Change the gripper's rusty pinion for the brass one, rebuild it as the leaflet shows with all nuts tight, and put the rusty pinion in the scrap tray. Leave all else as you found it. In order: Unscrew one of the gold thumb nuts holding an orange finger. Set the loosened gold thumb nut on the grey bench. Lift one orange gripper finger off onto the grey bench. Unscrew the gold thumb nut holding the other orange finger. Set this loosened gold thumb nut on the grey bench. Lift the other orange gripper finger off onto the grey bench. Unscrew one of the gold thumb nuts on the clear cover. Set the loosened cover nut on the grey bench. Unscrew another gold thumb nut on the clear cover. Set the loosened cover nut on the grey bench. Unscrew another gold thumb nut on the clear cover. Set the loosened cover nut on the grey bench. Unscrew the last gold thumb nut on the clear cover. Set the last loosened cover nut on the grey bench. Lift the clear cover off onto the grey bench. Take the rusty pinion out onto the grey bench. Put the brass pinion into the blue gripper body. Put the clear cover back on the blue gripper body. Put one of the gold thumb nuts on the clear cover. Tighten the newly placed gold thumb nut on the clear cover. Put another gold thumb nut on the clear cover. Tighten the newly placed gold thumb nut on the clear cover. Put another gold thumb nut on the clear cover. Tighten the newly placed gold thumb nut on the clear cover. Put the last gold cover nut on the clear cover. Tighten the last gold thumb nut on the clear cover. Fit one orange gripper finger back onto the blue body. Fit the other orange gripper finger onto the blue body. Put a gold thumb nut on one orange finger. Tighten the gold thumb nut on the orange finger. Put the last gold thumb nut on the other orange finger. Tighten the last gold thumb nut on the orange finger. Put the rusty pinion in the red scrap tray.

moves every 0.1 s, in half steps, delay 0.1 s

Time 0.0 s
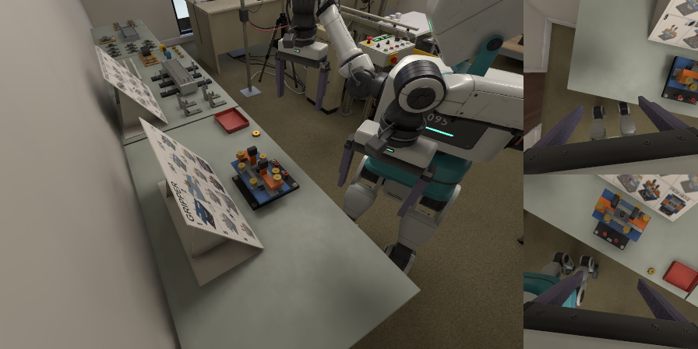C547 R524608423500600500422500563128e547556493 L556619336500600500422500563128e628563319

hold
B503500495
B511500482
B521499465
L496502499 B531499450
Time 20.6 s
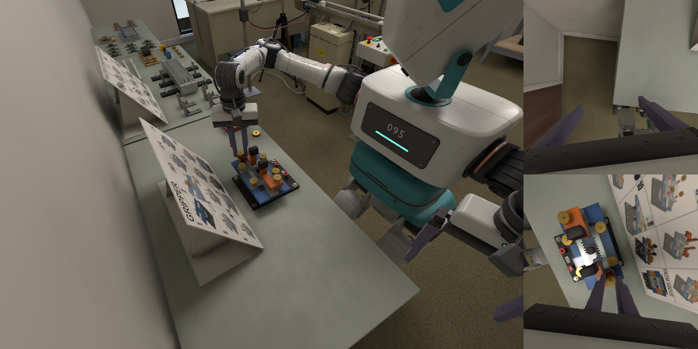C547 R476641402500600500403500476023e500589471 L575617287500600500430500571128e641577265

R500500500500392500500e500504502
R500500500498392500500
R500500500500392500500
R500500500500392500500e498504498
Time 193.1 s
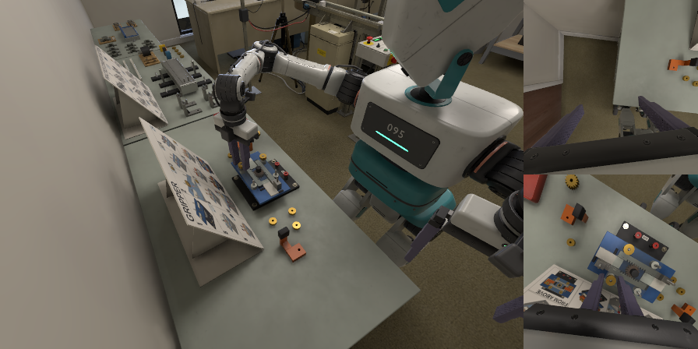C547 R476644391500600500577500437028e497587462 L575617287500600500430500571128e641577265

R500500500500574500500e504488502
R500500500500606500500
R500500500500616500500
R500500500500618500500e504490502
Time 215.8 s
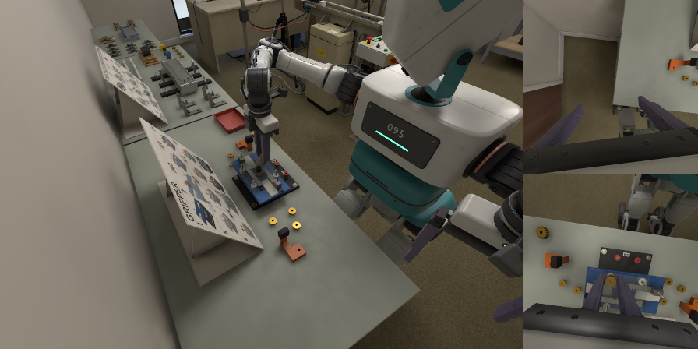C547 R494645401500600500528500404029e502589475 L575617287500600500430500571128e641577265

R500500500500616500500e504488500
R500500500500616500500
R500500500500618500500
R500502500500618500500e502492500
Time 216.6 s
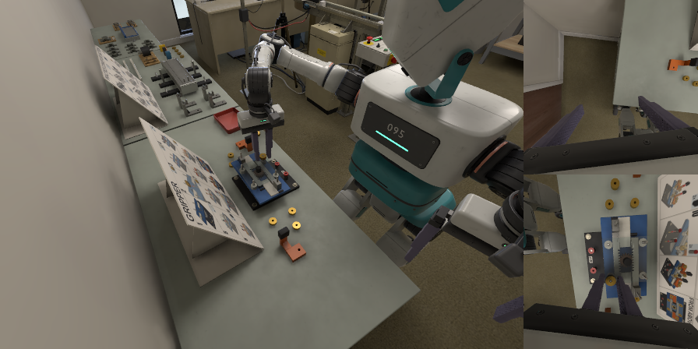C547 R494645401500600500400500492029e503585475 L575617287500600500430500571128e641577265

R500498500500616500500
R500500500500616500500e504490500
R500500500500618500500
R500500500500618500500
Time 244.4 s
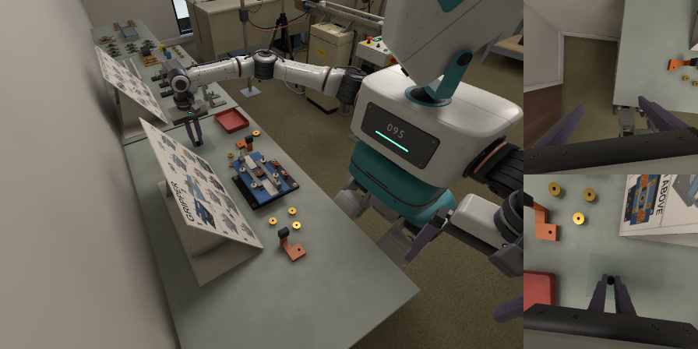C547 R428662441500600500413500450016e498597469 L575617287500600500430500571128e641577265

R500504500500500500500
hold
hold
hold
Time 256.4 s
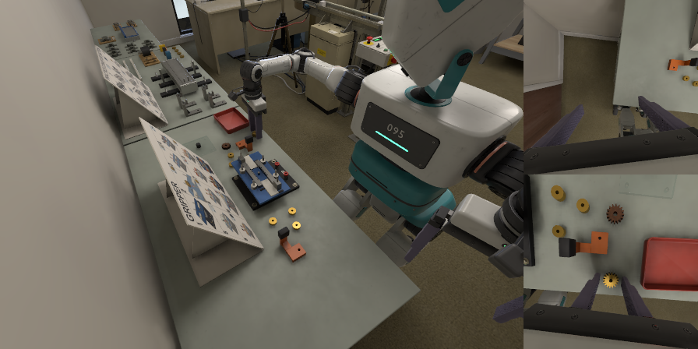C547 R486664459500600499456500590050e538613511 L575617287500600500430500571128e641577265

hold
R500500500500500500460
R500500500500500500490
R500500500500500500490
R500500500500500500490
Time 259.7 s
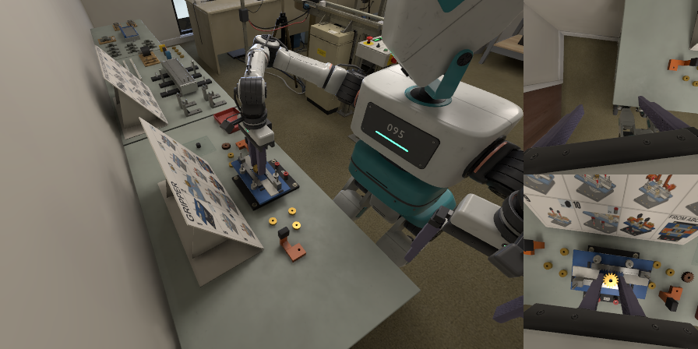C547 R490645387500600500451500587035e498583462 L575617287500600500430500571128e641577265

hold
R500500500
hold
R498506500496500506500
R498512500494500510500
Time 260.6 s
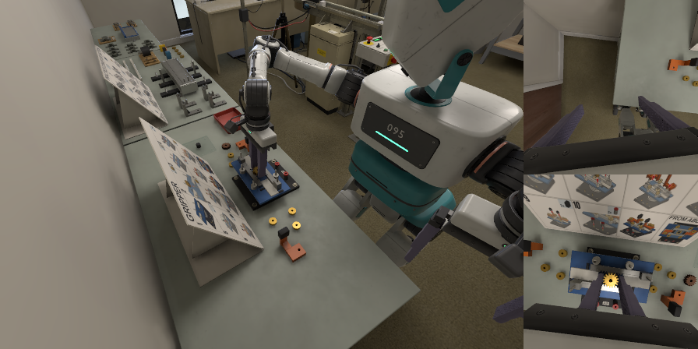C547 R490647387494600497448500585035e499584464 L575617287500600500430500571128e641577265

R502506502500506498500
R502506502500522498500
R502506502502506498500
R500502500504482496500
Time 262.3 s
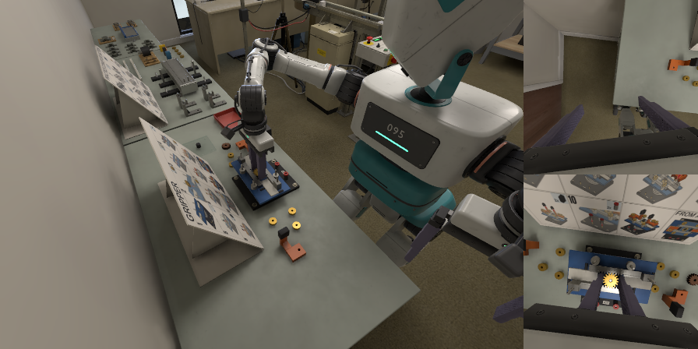C547 R490650387500600500451500587035e498585462 L575617287500600500430500571128e641577265

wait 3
R500504500500500500510
R500504500500500500505
hold
hold
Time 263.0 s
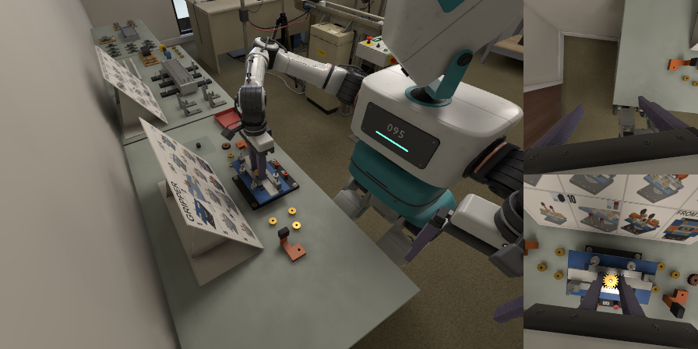C547 R490650387500600500451500587035e498585462 L575617287500600500430500571128e641577265

hold
hold
R500488500
R500470500
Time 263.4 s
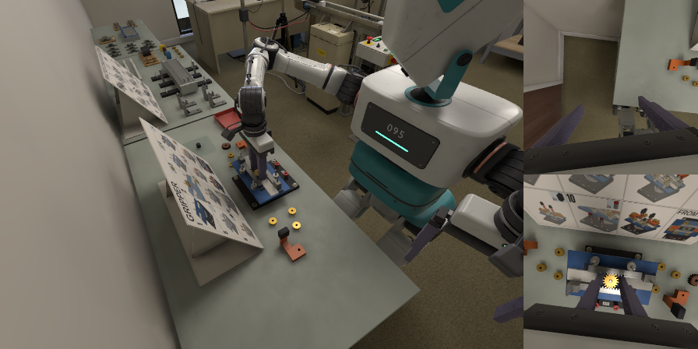C547 R490650387500600500451500587040e498585462 L575617287500600500430500571128e641577265

R500458500
R500456500
R500462500
R500478500
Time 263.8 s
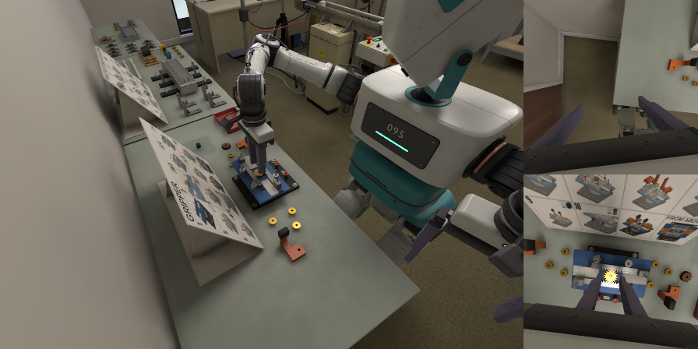C547 R490641387500600500451500587040e499582462 L575617287500600500430500571128e641577265

R486486512
R461480533
R443478551
R433482559e511506536
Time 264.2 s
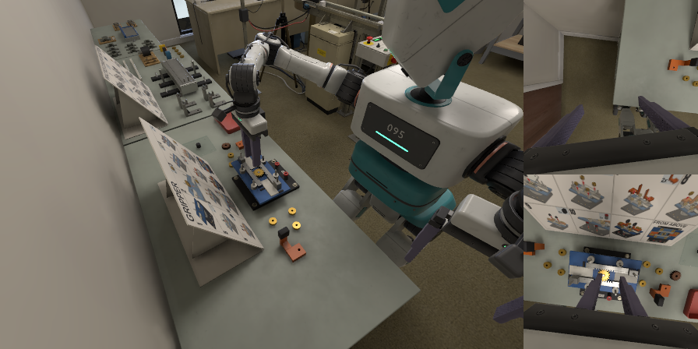C547 R483637394500600500451500587040e500583466 L575617287500600500430500571128e641577265

R427490562e511506532
R427500564e507514528
R429512564e505516524
R429522562
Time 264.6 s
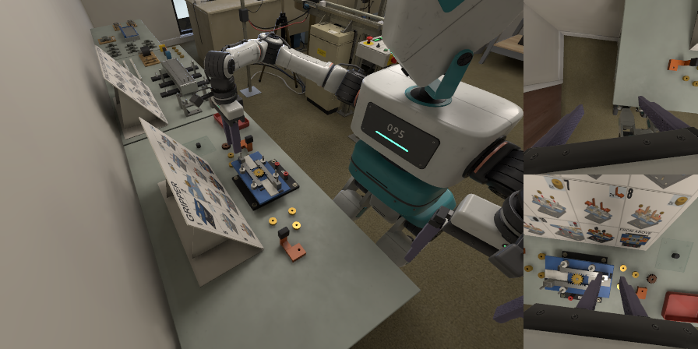C547 R467636408501600500451501587040e502585472 L575617287500600500430500571128e641577265

R429532560
R431538558
R433538559
R433538559
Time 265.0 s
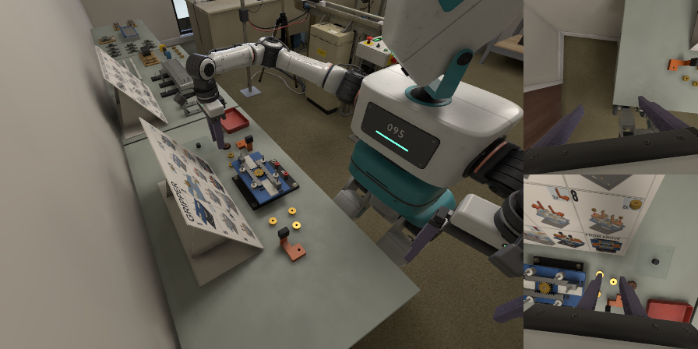C547 R450645422501600500450501587040e502590475 L575617287500600500430500571128e641577265

R431538558e498508498
R431540558
R433536557
R437536553
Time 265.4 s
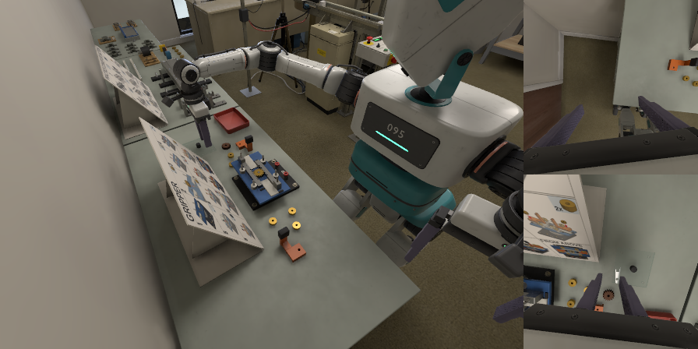C547 R437652434501600500451501587040e500592472 L575617287500600500430500571128e641577265

R447530543
R461522531
R478510518
R490504506
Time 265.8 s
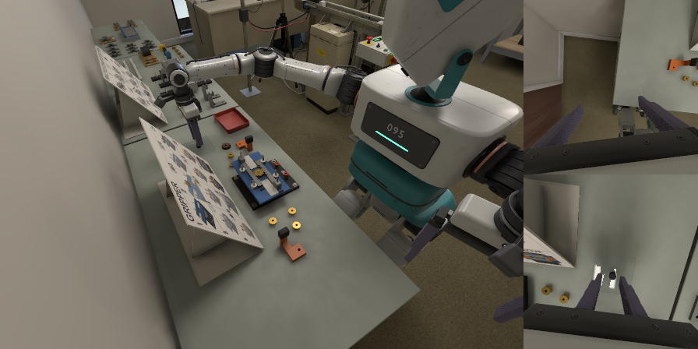C547 R428657441501600500451501587040e498595468 L575617287500600500430500571128e641577265

hold
hold
hold
R500510500
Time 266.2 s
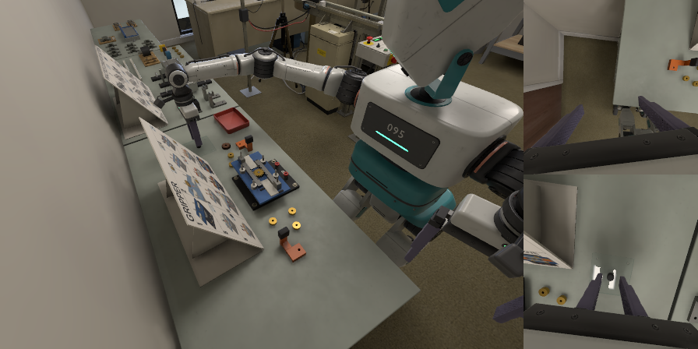C547 R428657441500600500451500587040e498595468 L575617287500600500430500571128e641577265

R500522498
R500530498500498500500
R500528498
R500516500
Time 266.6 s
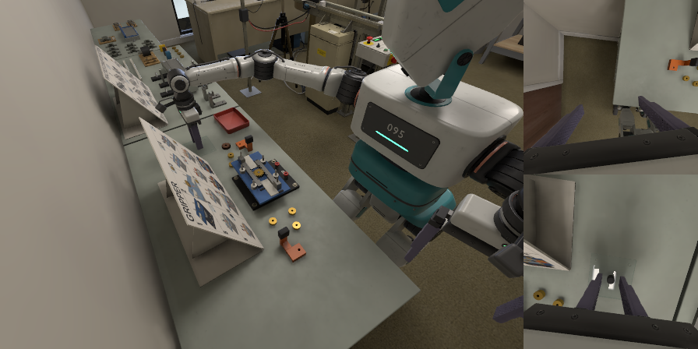C547 R428663441500600500450500586040e497597468 L575617287500600500430500571128e641577265

hold
hold
R500500500500500500460
hold
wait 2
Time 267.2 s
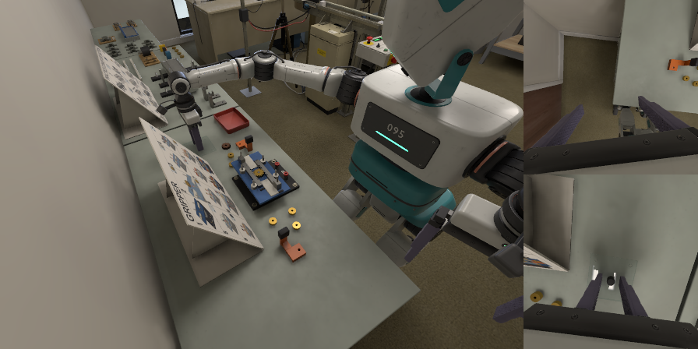C547 R428664441500600500450500586034e497597469 L575617287500600500430500571128e641577265

hold
hold
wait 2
R500478500
R506458500
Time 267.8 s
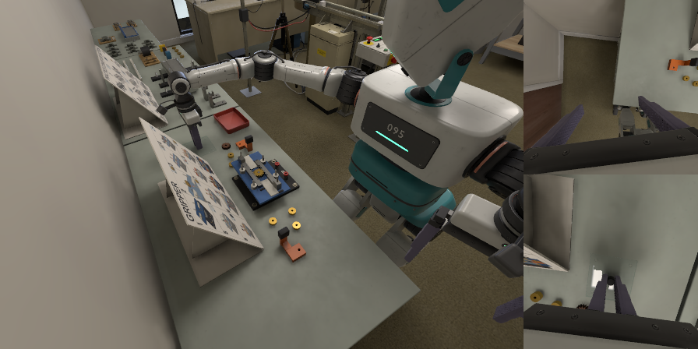C547 R428663441500600500450500586017e497597469 L575617287500600500430500571128e641577265

R534452499e517478532
R564456497e533480561
R580456492
R584456482
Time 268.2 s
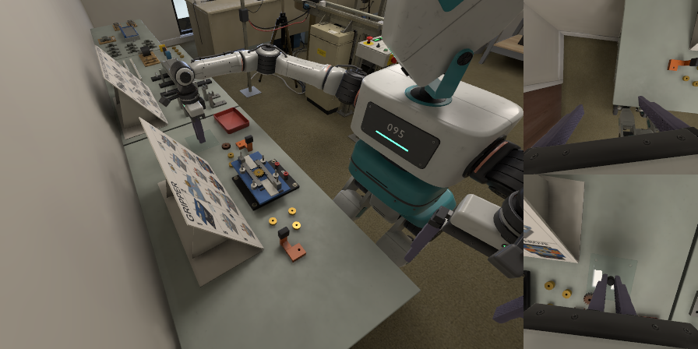C547 R437653441499600500450499586017e503593479 L575617287500600500430500571128e641577265

R583454468
R577452454
R567452441
R562454431
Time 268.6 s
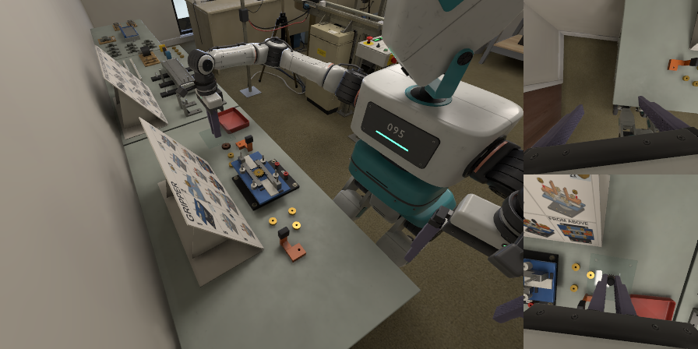C547 R454643433499600500450499587017e506592484 L575617287500600500430500571128e641577265

R560458425e492472478
R560464425
R560472423
R562480421
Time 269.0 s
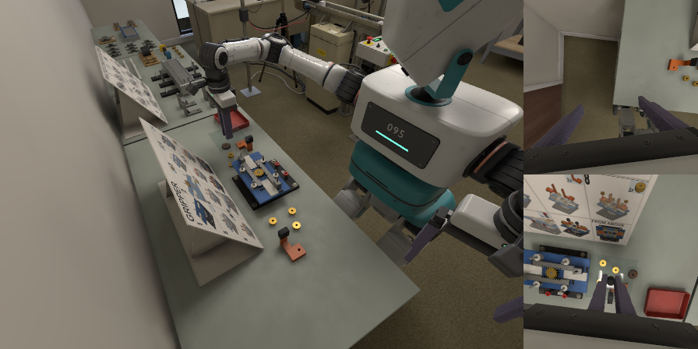C547 R467635417500600501450499587017e504586478 L575617287500600500430500571128e641577265

R562488421
R562494421498502500500e489474460
R562498421
R560500425
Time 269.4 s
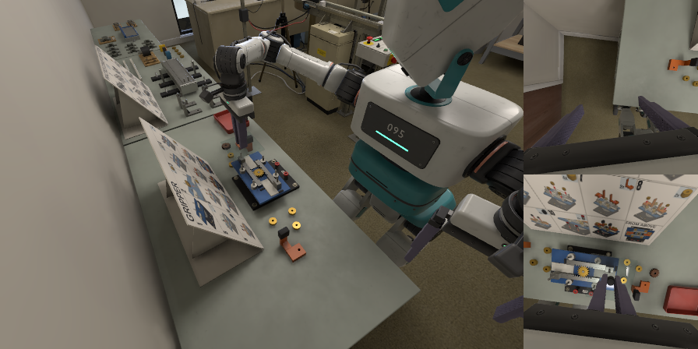C547 R480632400499600500451499587017e501581468 L575617287500600500430500571128e641577265

R547508439
R533516457
R519520476
R506520492
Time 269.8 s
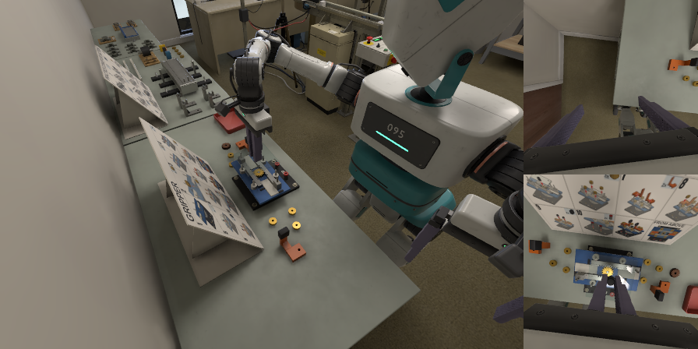C547 R490635388500600500451500587017e499580461 L575617287500600500430500571128e641577265

R500522500
R498522502
hold
R500504500
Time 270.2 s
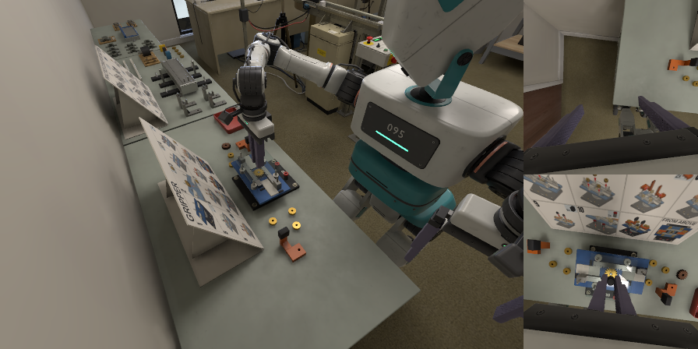C547 R490639387500600500451500587017e499582462 L575617287500600500430500571128e641577265

hold
hold
R500500500500498500500
R500504500500496500500
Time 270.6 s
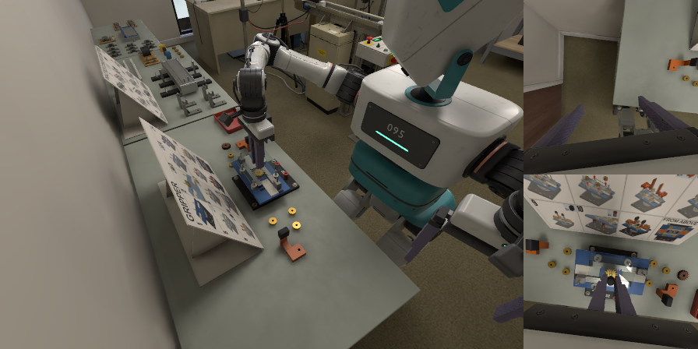C547 R490639387500600500450500587017e498582462 L575617287500600500430500571128e641577265

R500508500
R498512500
Re502496500
R500502500
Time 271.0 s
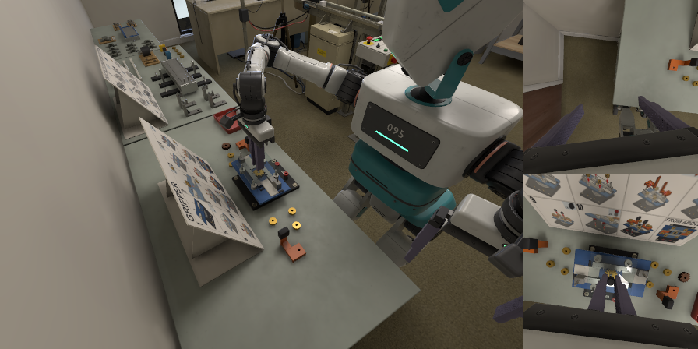C547 R490642387500600500449500586017e498582462 L575617287500600500430500571128e641577265

hold
hold
R500508500
R500518500
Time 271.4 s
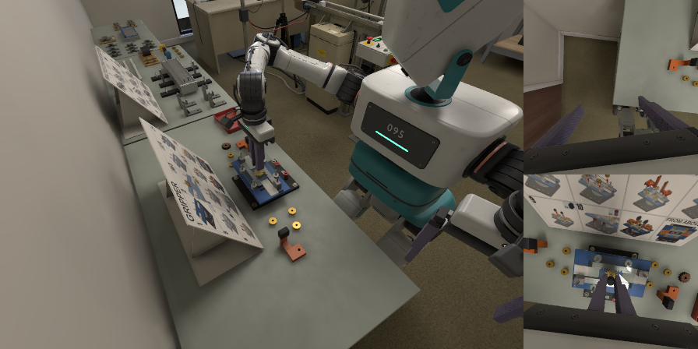C547 R490642387500600500449500586017e499582462 L575617287500600500430500571128e641577265

R500522500
R500518500
R500510500
hold
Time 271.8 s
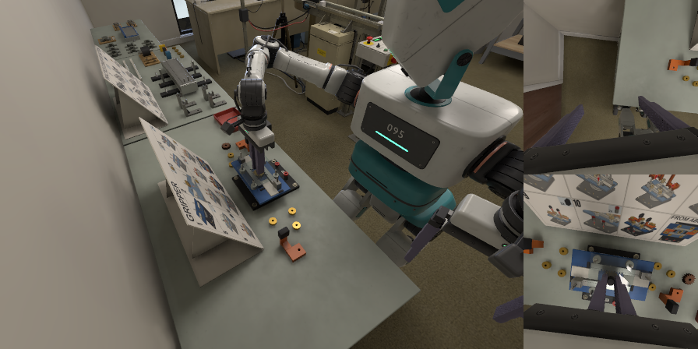C547 R490646387500600500449500586017e498584462 L575617287500600500430500571128e641577265

hold
R500500500500500500518
hold
hold
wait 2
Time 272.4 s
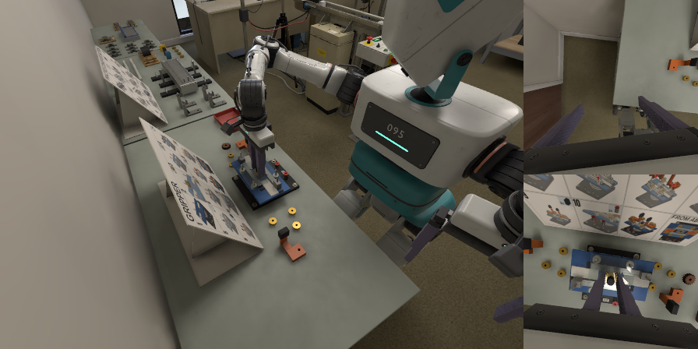C547 R490646387500600500449500586035e498584462 L575617287500600500430500571128e641577265

hold
R500488500
R500464500
R512450486500486500500
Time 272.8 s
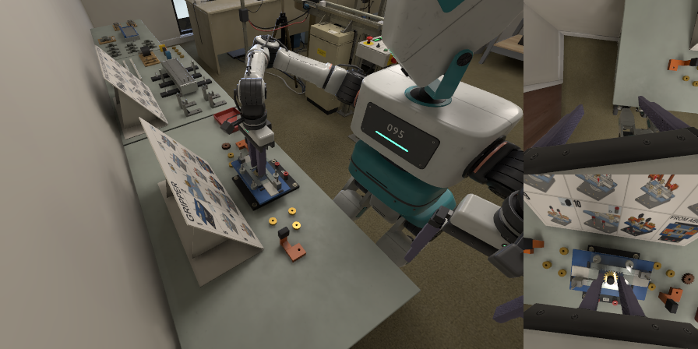C547 R490641387500600500448500586035e498582462 L575617287500600500430500571128e641577265

R535454461500460500500
R553466439502440500500e495472438
R564478427502432500500e496474426
R568486421500430500500e496482420
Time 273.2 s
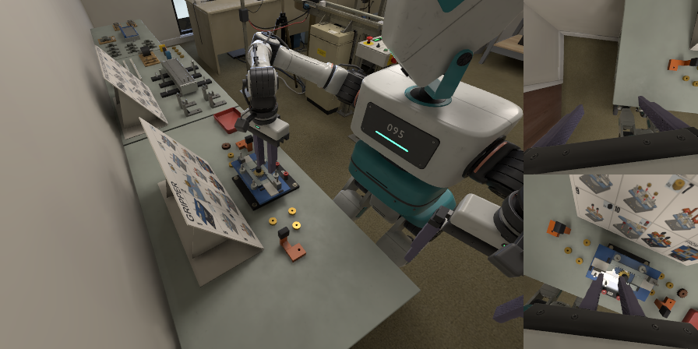C547 R500634376500600501420499560035e498577450 L575617287500600500430500571128e641577265

R570496422500428498500e498490418
R560522431500428498500e496508428
R543562449498430500500e491530446
R527586469498432500500e487544468
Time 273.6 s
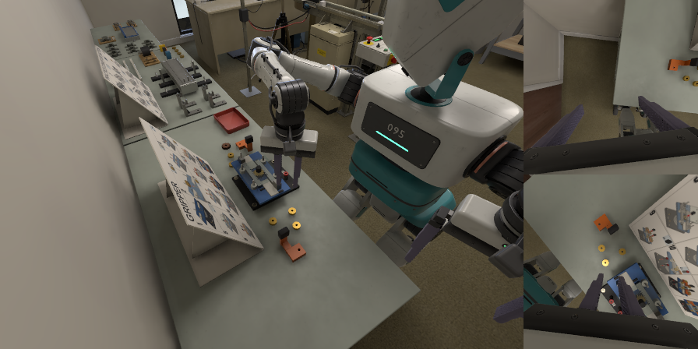C547 R513640361500600501400500509035e497578434 L575617287500600500430500571128e641577265

R514594484498434500500e484550482
R508582492498444498500e486546494
R504558496498460498500
R500532498500478500500
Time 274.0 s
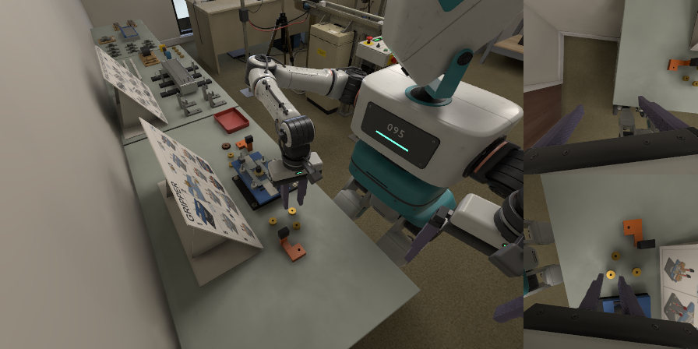C547 R515657358501600500405501468035e494588430 L575617287500600500430500571128e641577265

R500512500500492502500
hold
hold
hold
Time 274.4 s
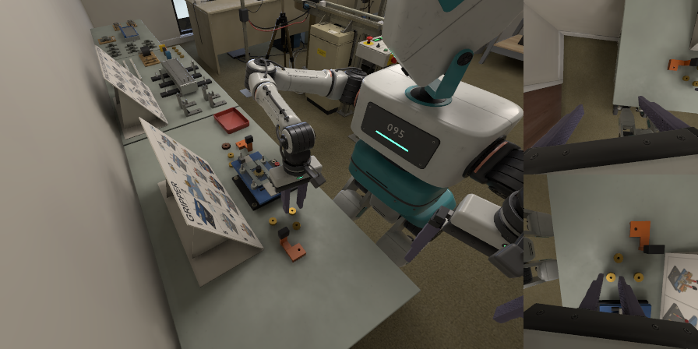C547 R515659358500600500407500464035e494589430 L575617287500600500430500571128e641577265

R500510500
R500522500
R498526500
R498522500
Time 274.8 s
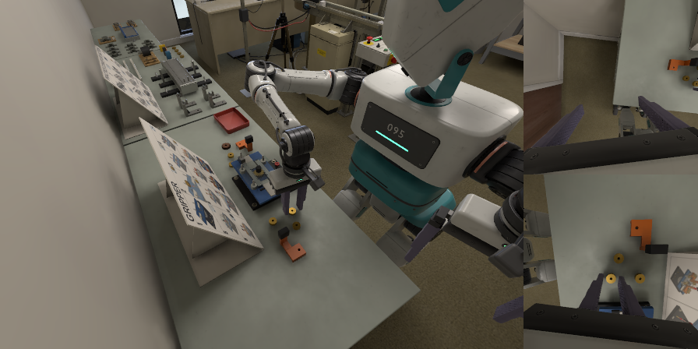C547 R515662358500600500406500465035e493591430 L575617287500600500430500571128e641577265

R500514500
hold
hold
R500500500500500500466
hold
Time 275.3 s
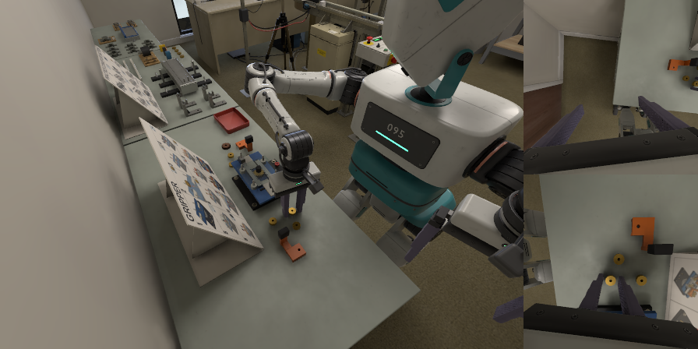C547 R515664358500600500406500465035e493592430 L575617287500600500430500571128e641577265

hold
hold
hold
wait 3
R500480500
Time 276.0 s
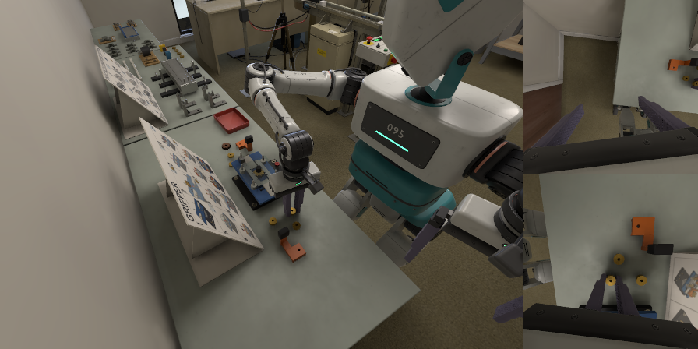C547 R515664358500600500406500465022e493592430 L575617287500600500430500571128e641577265

R500460500500494500500
R500446500500462500500
R498440502500428500500e504478506
R498434504500408500500e506474506
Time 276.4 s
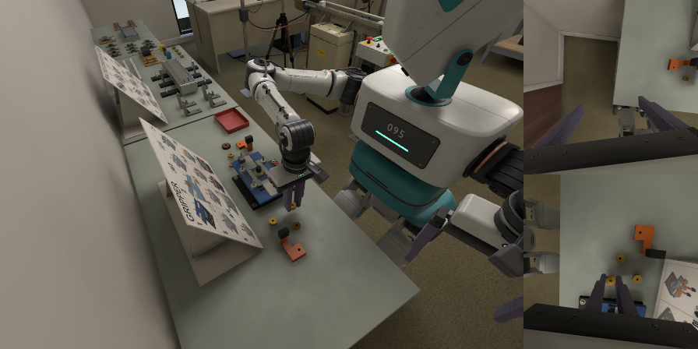C547 R515653359500600500420500440022e494588431 L575617287500600500430500571128e641577265

R498432506500398500500
R494434516500396500500
R487440528500396500500
R481452540500396500500e499496532
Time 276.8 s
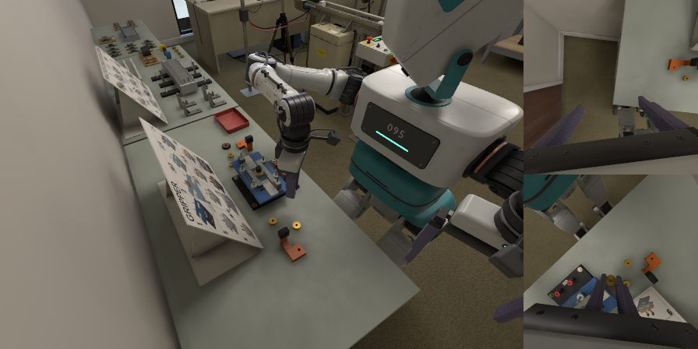C547 R513638363500600499495499400022e494585434 L575617287500600500430500571128e641577265

R477464549502394500500e499496544
R473478557502394500500e501496556
R471490561500396500500e501508562
R473500561500396500500e505506564
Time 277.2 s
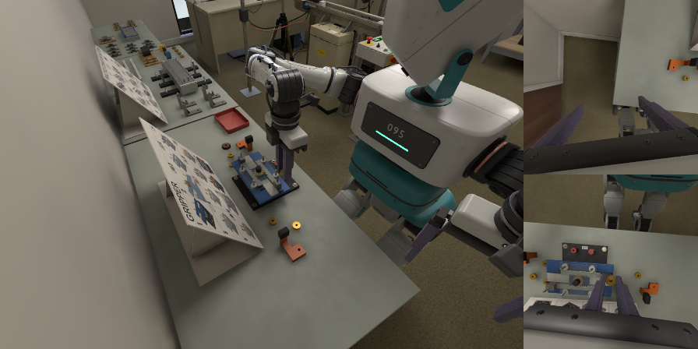C547 R508634374500600499560500420022e494585446 L575617287500600500430500571128e641577265

R475508557500400500500e507506560
R483516540502416500500e503514542
R490524522502438500500e500518522
R496524508502466500500
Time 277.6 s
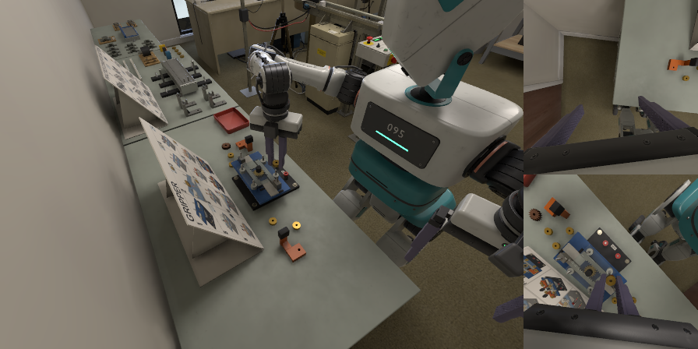C547 R504637383500600500596500471022e495588456 L575617287500600500430500571128e641577265

R500520502
hold
hold
R500500500
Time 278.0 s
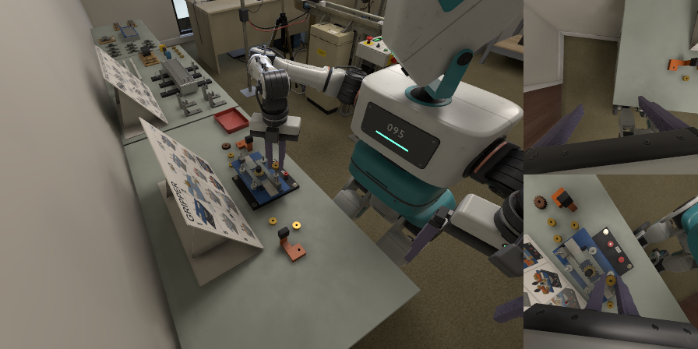C547 R504639384500600500597500476022e495589456 L575617287500600500430500571128e641577265

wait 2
R500504500
R500510500498498500500
R498514500
R498514500500500500500
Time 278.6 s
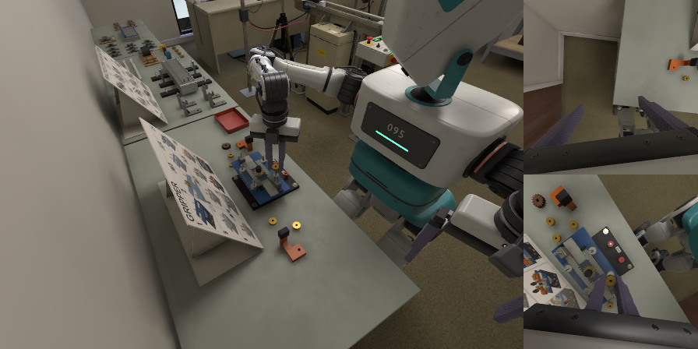C547 R503642384500600499597499476022e495591457 L575617287500600500430500571128e641577265

R500516500
R500516500
hold
R500502500
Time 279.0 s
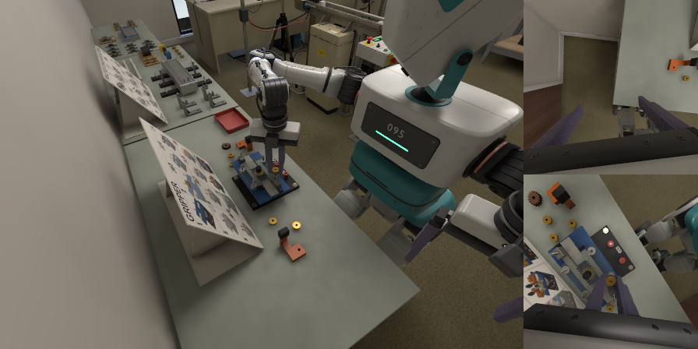C547 R504644384500600500597500476022e495592457 L575617287500600500430500571128e641577265

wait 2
R500502500500546500500
R498502500500590500500
R498502500500606500500e504486502
R500502500500610500500
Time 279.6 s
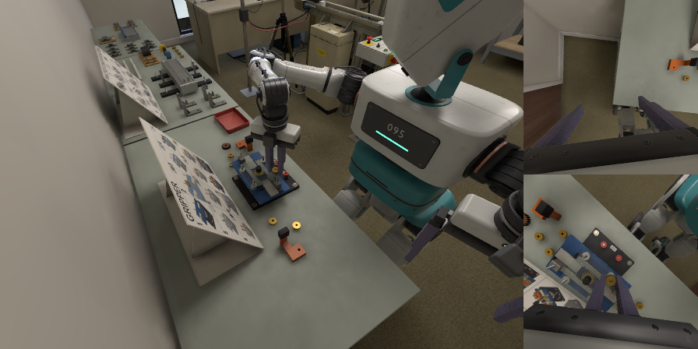C547 R504644383500600500578500438022e495590457 L575617287500600500430500571128e641577265

R500502500500610500500
R500502500500608500500e504484502
R500502500500608500500
R500502500500608500500
